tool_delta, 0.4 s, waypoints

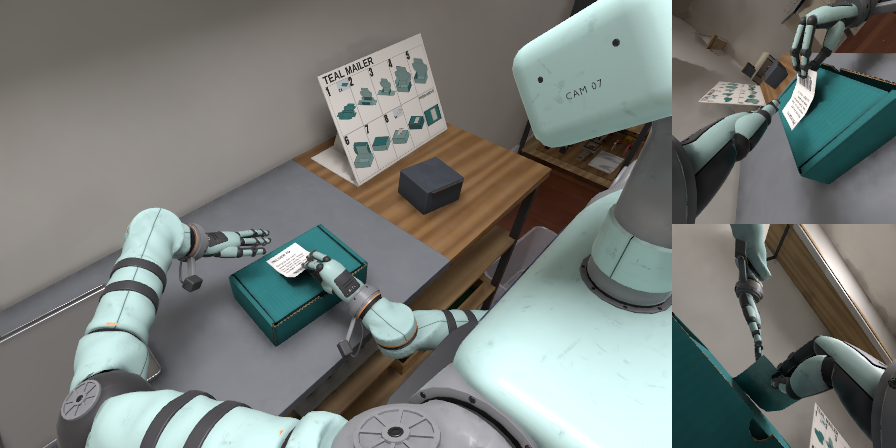R -53 613 536, -61 42 67, -37 -90 23, 0, tips 12 36 103, 18 43 105, 3 42 106. L -195 622 543, 3 99 13, -70 11 -71, 24, tips 47 -87 62, 22 -118 85, 4 -129 86. Base. Camera 1575, 0 68 73, 100 0 0

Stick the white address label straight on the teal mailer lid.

R502502498500497505500t502522489i498483492m501492495 L500500500500500500501t500500500i500498497m500500500
